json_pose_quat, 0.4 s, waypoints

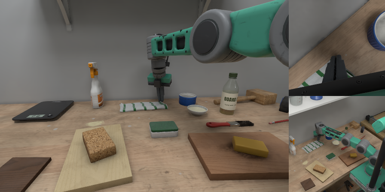R 777 126 901, 27 -15 -95, -47 -88 0, 2. Camera 47 280 1150, 95 -8 -30, -9 -100 -1
{"arm": {"position": [0.777, 0.126, 0.901], "rotation": [0.038, 0.958, -0.239, 0.151], "gripper": 0.002}}

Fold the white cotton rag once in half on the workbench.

{"arm": {"position": [0.790, 0.128, 0.910], "rotation": [0.032, 0.968, -0.185, 0.168], "gripper": 0.000}}
